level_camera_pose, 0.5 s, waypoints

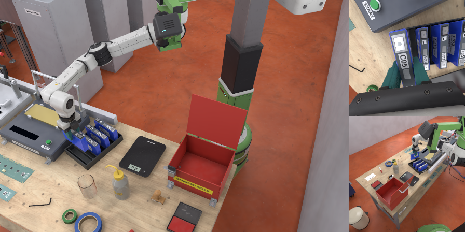R -477 1091 925, -5 100 4, 61 0 80, 31. Camera 1271, 0 72 69, 100 0 0
R381773481495600504561500580031

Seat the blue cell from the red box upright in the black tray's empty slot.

R381787481494600505562500579015
